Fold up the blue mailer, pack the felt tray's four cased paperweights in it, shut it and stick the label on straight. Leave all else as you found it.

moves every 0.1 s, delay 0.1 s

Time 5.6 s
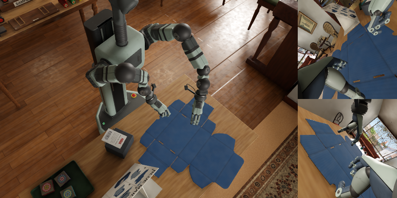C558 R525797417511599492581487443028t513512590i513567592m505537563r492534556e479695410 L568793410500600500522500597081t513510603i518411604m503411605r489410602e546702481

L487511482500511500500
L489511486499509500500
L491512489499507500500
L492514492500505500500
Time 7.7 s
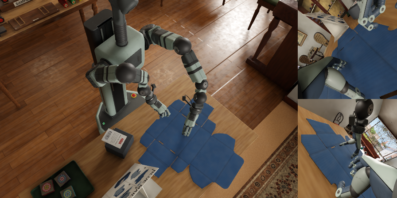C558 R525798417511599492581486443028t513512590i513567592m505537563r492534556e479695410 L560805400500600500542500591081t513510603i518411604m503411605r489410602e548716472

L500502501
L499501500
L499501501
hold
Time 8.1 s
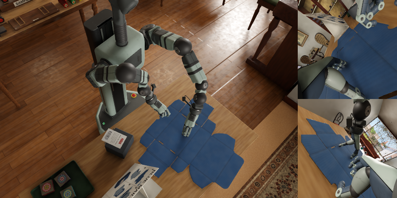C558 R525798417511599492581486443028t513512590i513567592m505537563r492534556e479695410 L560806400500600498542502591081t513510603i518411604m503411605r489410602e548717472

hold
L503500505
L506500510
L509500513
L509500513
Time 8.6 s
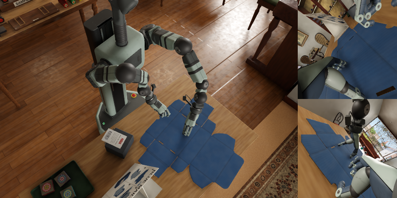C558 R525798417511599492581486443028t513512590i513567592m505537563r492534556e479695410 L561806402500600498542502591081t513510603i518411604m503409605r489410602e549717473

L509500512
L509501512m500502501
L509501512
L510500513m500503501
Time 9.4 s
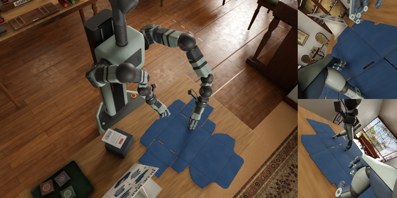C558 R525798417511599492581486443028t513512590i513567592m505537563r492534556e479695410 L570806412500600498542502591081t513510603i518411604m503409605r489410602e554715478

L507501510m500505500
L505501508
L503501505
hold
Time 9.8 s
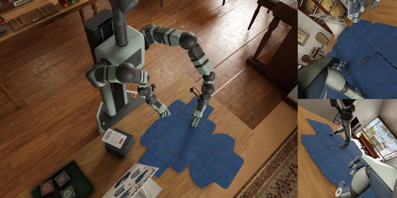C558 R525798417511599492581486443028t513512590i513567592m505537563r492534556e479695410 L573806415500600498542502591081t513511603i518411604m504410605r489410602e555715480

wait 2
Ri505493504 Lm499503501
hold
Ri504487495
Ri502486494
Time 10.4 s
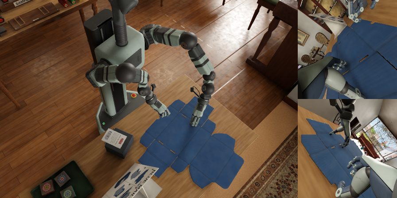C558 R525798417511599492581486443025t513512590i517563595m505537563r492534556e479695410 L573806416500600498542502591081t513511603i518411604m503411605r489410602e556715480

Ri501487493
Ri500489492
Ri499489491
Ri498491491 Lm500503502
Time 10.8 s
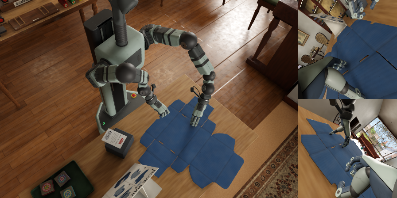C558 R525798417511599492581486443017t513512590i519546586m505537563r492534556e479695410 L573806416500600498542502590081t513511603i518411604m503411605r489410602e556715480

Ri499492490
Ri499493491
Ri499493492 Lm499503501
Ri499494494
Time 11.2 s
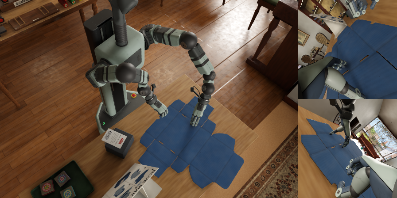C558 R525798417511599492581486443012t513512590i517535574m505537563r492534556e479695410 L573806416500600498542502591081t513511603i518411604m504411606r489410602e556715480

R499500501i500494494 L500501500501500500500m499503500
R500504505500500501500
R502508508501500502500i500498498
R503510509502500502500 Lm499502500
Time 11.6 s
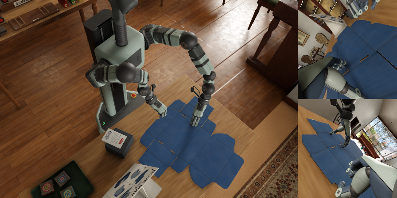C558 R525798417511599492581487443008t513512590i517528566m505537563r492534556e481696411 L573806416499600498543502590081t513511603i518411604m503411606r489410602e556715480

R502511508502500503500
R502511506502500503500 Lm499502500
R502512505502500502500e508513494
R502513503501500502500 Lm499501500
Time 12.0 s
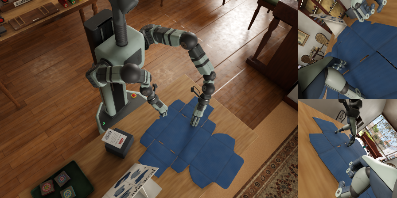C558 R526803421507600495582492443008t513512590i516527566m505537563r492534556e485699412 L573806416499600498543502590081t513511603i518411604m503411605r489410602e556715480

R502513502501500502500
R501511501 L499501501
R500507500 Lm500501501
R499504501 Lm500501501
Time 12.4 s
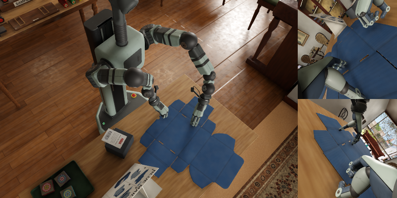C558 R527809421504600497582495443008t513512590i516527566m505537563r492534556e488704410 L573806416499600498543502590081t513511603i518411604m503411605r489410602e556715480

R499501501
hold
L499501500
Lm500501500
R500500500
R502501499
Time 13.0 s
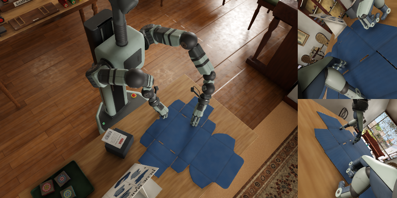C558 R527810421504600497582495443008t513512590i516527566m505537563r492534556e489705410 L573806416499600498543502590081t513511603i518411604m503411605r489410602e556715480

R502501498 Lm501500501
R501501498
R501501498
hold
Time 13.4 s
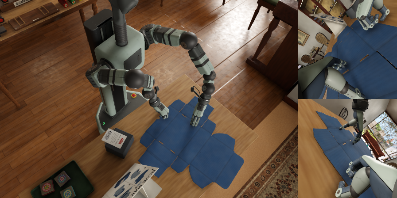C558 R528810421504600497582495443008t513512590i516527566m505537563r492534556e488705410 L573806416499600498542502591081t513511603i518411604m503411606r489410602e556715480

hold
hold
R501501499
R502501498 Lm500500499
R503501497
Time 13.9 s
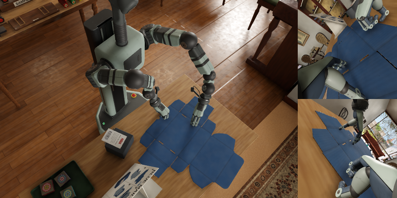C558 R529810420504600497582495443008t513512590i516527566m505537563r492534556e488705409 L574806416499600498542502591081t513511603i518411604m504411606r489410602e556715480

R502501497
R502501498
R502501498 Lt500499500m500500501
R502501497
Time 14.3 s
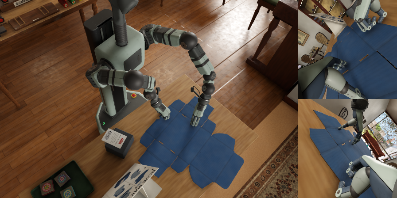C558 R530810419504600497582495443008t513511590i516527566m505537563r492534556e488706408 L573806416499600498542502591081t513511603i518411604m503410605r489410602e556715480

R502501497
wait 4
Lm501501500
hold
Lm501502501
Lm501502501
hold
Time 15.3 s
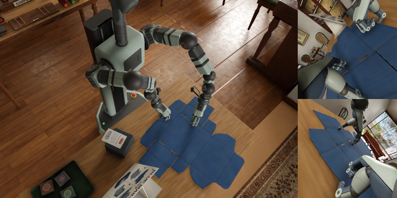C558 R530810419504600497582495443008t513511590i516527566m505537563r492534556e487706408 L573806416499600498542502591081t513510603i518411604m503410605r489410602e556715480

hold
hold
hold
hold
Lm501502500
hold
hold
hold
hold
hold
Lm501503501
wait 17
R500500499
R500498499
R500497499
R500496500
R500495500
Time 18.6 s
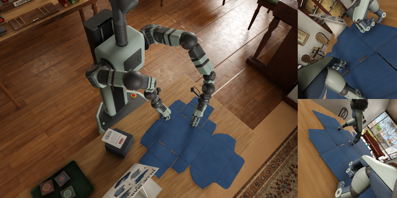C558 R530809419504600497582495443009t513511591i516527566m505537563r492534556e487705408 L573806416499600498542502591081t513510603i518411604m504410605r489410602e556715480

R500495500
R500494499
R499494500
R499494500
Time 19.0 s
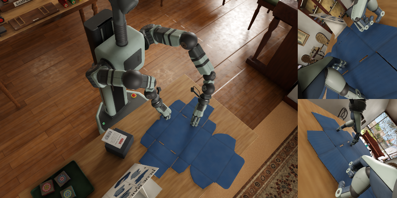C558 R531807418504600497582495443008t513511590i516527566m505537563r492534556e486704408 L573806416499600498542502591081t513510603i518411604m504410605r489410602e556715480

R500494500
R501492500
R501492500
R500495500
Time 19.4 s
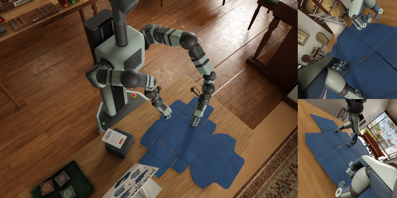C558 R531805418504600497582495443008t513511590i516527566m505537563r492534556e484701408 L573806416499600498542502591081t513510603i518411604m504410605r489410602e556715480

hold
hold
hold
Lm500502501
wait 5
Lm501502500
hold
hold
hold
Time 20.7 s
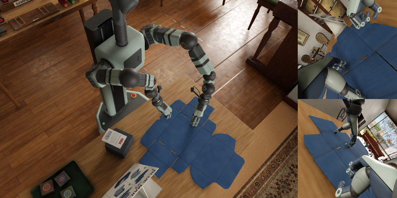C558 R531804418504600497582495443008t513511590i516527566m505537563r492534556e483701408 L573806416499600498542502591081t513510603i518411604m503410605r489410602e556715480

hold
hold
hold
hold
hold
hold
hold
Lm500502501
hold
hold
hold
hold
hold
hold
hold
hold
Lm501502500
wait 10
Lt500500499m500502501
hold
Lt501500500
Lt500500501
Lm501502501
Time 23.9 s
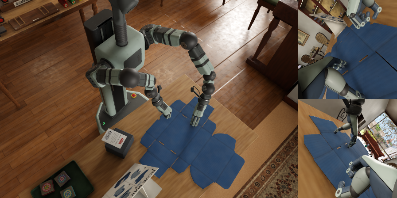C558 R531804418504600497582495443008t513511590i516527566m505537563r492534556e483701408 L573806416499600498542502591081t513510602i518411604m503410605r489410602e556715480

hold
hold
Re499506493
Re498511486
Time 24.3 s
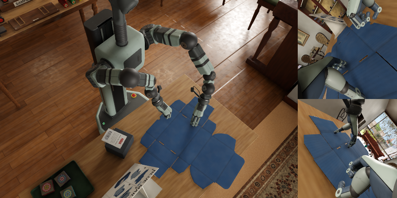C558 R531804418504600497582495443008t513511590i516527566m505537563r492534556e483701408 L573806416499600498542502591081t513510603i518411604m503410606r489410602e556715480

Re498514483 Lt500501500
R497502502498501497500
R493506506494503492500 L499503501
R492507508491504489500
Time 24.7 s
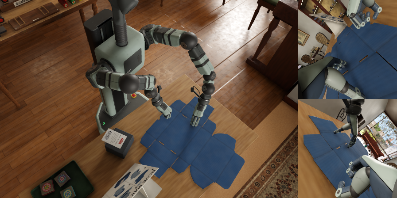C558 R531804418506600496581493442008t513512590i516527566m505537563r492534556e484705404 L573806416499600498542502591081t513511603i518411604m504411606r489410602e556715480

R494506506491504488500
R496507503492504490500
R498507500494503492500e525522535 Lm500502500
R500505500497502494500
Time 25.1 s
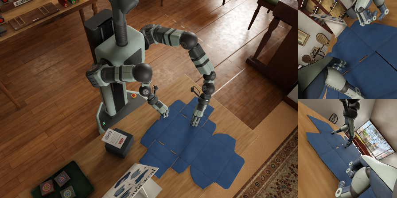C558 R529807420521596482575473440008t513512590i516527566m505537563r492534556e498710424 L574806416499600497542503591081t513511603i518411604m504410605r489410602e556715480

hold
Lt500499500
hold
hold
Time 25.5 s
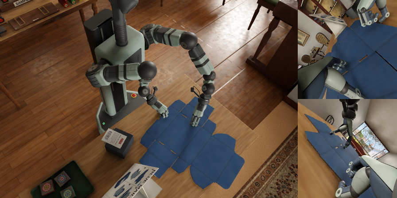C558 R529808420525595480573468440008t513512590i516527566m505537563r492534556e502714429 L573806416499600498542502591081t513511603i518411604m503410605r489410602e556715480

R500501499
R502500498
R502500497 Lt500499501
R502501497e499499500
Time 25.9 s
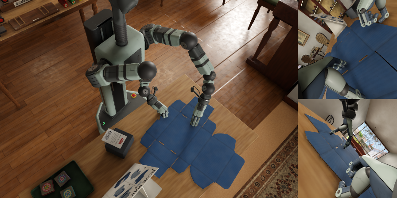C558 R530808419525595480573468440008t513512590i516527566m505537563r492534556e502714428 L573806416499600498542502591081t513511603i518411604m503410605r489410602e556715480

R502500498
R502500498 Lm500503501
R502501498
Lm501503502
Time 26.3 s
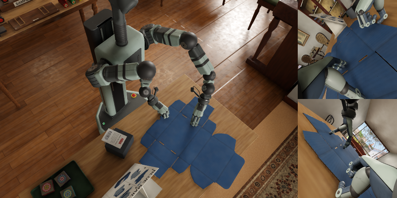C558 R531808419525595480573468440008t513511590i516527566m505537563r492534556e501713428 L573806416499600498542502591081t513511603i518411604m503410605r489410602e556715480

Lt500498500
hold
Lt500499500m501503501
hold
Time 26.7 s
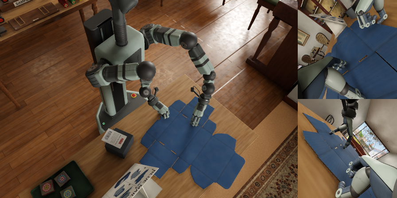C558 R531808418525595480573468440008t513511590i516527566m505537563r492534556e501713427 L574806416499600498542502591081t513509603i518411604m503410606r489410602e556715480

Lt500499500
Lm501503500
Lt500498500
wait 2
Lt501498501m501503501
R501500499 Lt501497501
R501499498 Lt501498500
hold
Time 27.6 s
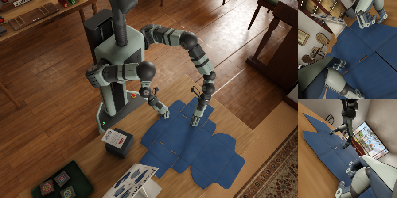C558 R531808418525595480573468440009t513511591i516527566m505537563r492534556e501713427 L574806416500600498542502591081t513508603i518411604m503410605r489410602e556715480

R501498499
R500497500
R500496500
R500496500
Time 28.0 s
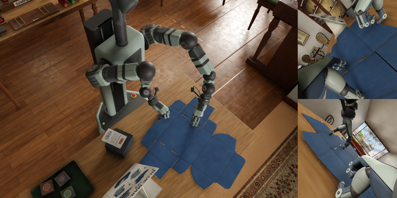C558 R531807418525595480573468440009t512510591i516527566m505537563r492534556e501712427 L574806416499600498542502591081t513507603i518411604m503410605r489410602e556715480

R500495500
R501495499
R501494499
R501495500
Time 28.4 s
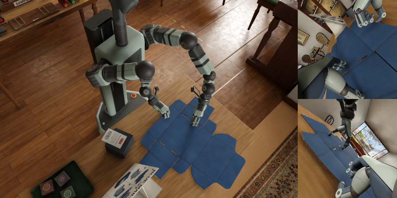C558 R531806418525595480573468440009t512510591i516527566m505537563r492534556e500711427 L574806416500600498542502591081t513507603i518411604m503410605r489410602e556715480

hold
Lm502503501
R500498500
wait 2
R501496499500500501500
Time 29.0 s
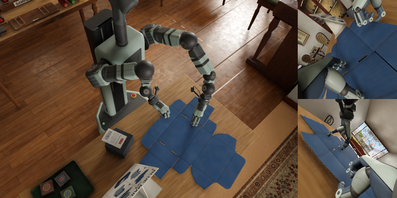C558 R531805418525595480573468440009t512510591i516527566m505537563r492534556e499710426 L574806416500600498542502591081t513507603i518411604m503410605r489410602e556715480

R502494498501500502500
R502492498502500502500
R503491498502500502500
R504490497503500502500 L498504501m501502500
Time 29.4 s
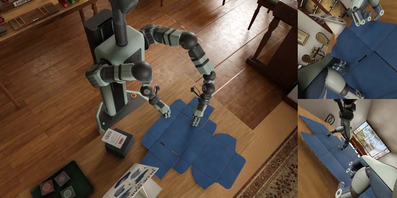C558 R532803417522596481574471439009t512510591i516527566m505537563r492534556e496707422 L574806416500600498542502591081t513507603i518411604m504411605r489410602e556715480

R505489497503501503500
R505489496503501503500
R506489496503500503500
R507489496503500503500
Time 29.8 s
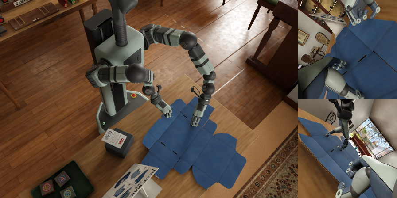C558 R533800416518597485575477438010t512510591i516527566m505537563r492534556e490703416 L574806415500600498542502591081t513507603i518411604m503411605r489410602e556715480

R508489495503500503500
R509489495503500503500
R510490494504500504500
R510491493504500504500 Lm501501501
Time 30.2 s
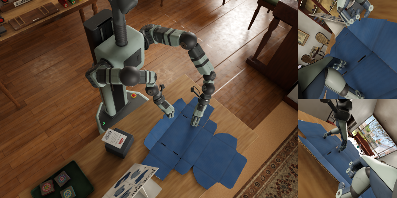C558 R536796414512599489576484437010t512510591i516527566m505537563r492534556e484700409 L574806415500600498542502591081t512507603i518411604m503411605r489410602e556715480

R511492493503500503500 Lt502499500
R511492493503500503500
R511493493503500503500
R507496495502500502500
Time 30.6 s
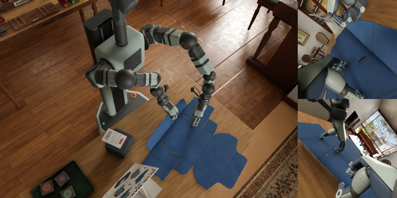C558 R540793411507600494577491436010t512510591i516527566m505537563r492534556e479699405 L574806416500600498542502591081t513506603i518411604m503410605r489410602e556715480

R503498499
hold
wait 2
R499499501 Lm502501501
R497500503
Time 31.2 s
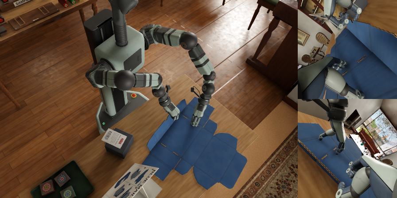C558 R541793410505600495577493436009t512510591i516527566m505537563r492534556e478699404 L574806416500600498542502591081t513506603i518411604m503410605r489410602e556715480

R495502505
R493503507
R492505508
R491507509e504505499
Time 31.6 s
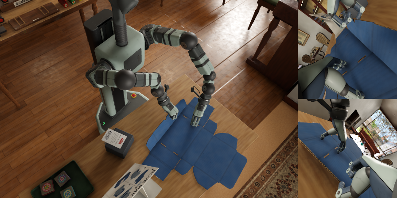C558 R539794412505600495577493436009t512511591i516527566m505537563r492534556e479699404 L574806416500600498542502591081t514506603i518411604m503410605r489410602e556715480

R490510509
R491511508
R492511506500499500500
R493510505
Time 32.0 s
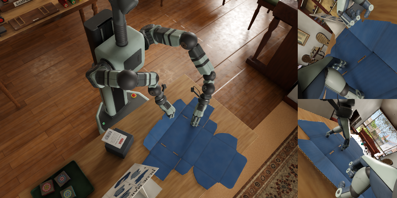C558 R535798415506600495577493436008t513512590i516527566m505537563r492534556e481701405 L574806416500600498542502591081t514506603i518411604m503410605r489410602e556715480

hold
R498501501
hold
Lm501502500
hold
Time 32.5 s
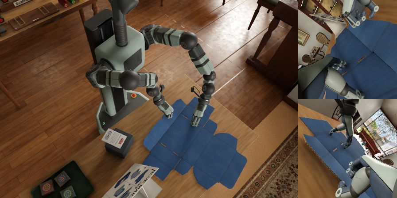C558 R533801416506600495577493437008t513512590i516527566m505537563r492534556e483702406 L574806416500600498542502591081t514506603i518411604m503410605r489410602e556715480

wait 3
Ri500500505m500496503r500497504
Ri500501507m500500507r499501508
Ri501506511m499504510r499503510
Ri501507511m499505511r499504510
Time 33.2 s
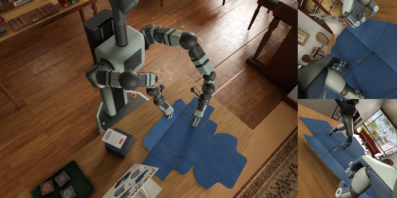C558 R533801416506600495577493437007t513512590i516528572m505535568r491533561e483702406 L574806416500600498542502591081t514506603i518411604m503410605r489410602e556715480

Ri501508511m499506510r499505510
Ri500510510m500508510r499506510 Lt500500501
Ri500511509m500509510r500507509
Ri500512508m500510509r500508509
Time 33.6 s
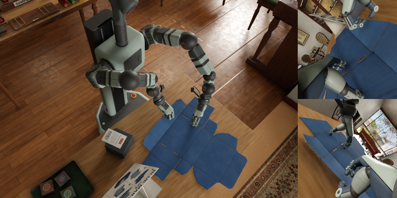C558 R533801416506600496577493437017t513512590i517539586m504544581r491540574e483702406 L574806416500600498542502591081t513507603i518411604m503411605r489410602e556715480

Ri500512507m500511508r499510508 Lm501501501
Ri500510506m500512507r500511508
Ri500507505m500513506r500512507
Ri500505504m499514505r500511506 Lt500500499
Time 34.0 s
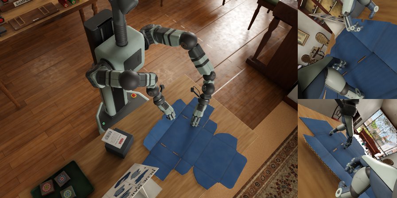C558 R533801416506600495577493437031t513512590i517553595m504558592r490552585e483702406 L574806416500600498542502591081t513506604i518411604m503411605r489410602e556715480

Ri500504503m499512504r500509505
Ri500504503m500509504r500506504
Ri500504503m500506503r500505504
Ri500504503m500505503r500504504
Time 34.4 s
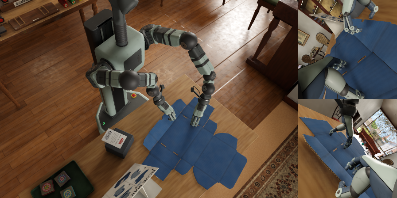C558 R533801416506600495577493437041t513512590i517558599m504572598r490563592e483702406 L574806416499600498542502591081t513506603i518411604m503410605r489410602e556715480

R497500502498501497500i500504503m500505503r500504503
R494500504495501494500i500504502m500505503r500505503
R495500504495500495500i500505502m500505503r500505503
Ri500505502m500505502r500505503
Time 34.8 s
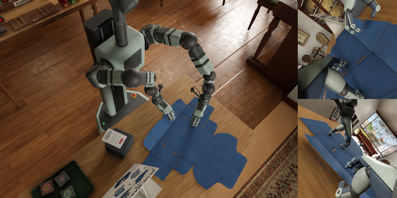C558 R532801417511599491576486437047t513512590i517564603m504578602r490569596e485702409 L574806416499600498542502591081t513506603i518411604m503410605r489410602e556715480

R497502501497500496500i500504502m500505502r500505503
R496506502495500493500i500504501m500506502r500505502
R498508502494500493500i500505501m500506502r500505502
R500508501496500495500i500505501m500505501r500505502
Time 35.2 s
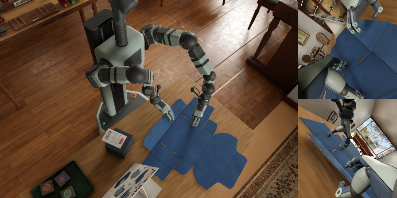C558 R532802418518597485575477438054t513512590i517569605m504586605r490575600e490704415 L574806416499600498542502591081t513506603i518411604m503410605r489410602e556715480

R503506498498500497500i500504501r500505501
R505505495i500504501r500506501 Lt501500500
R506503494i500505500r500506501
R506500494i500506500r500505501
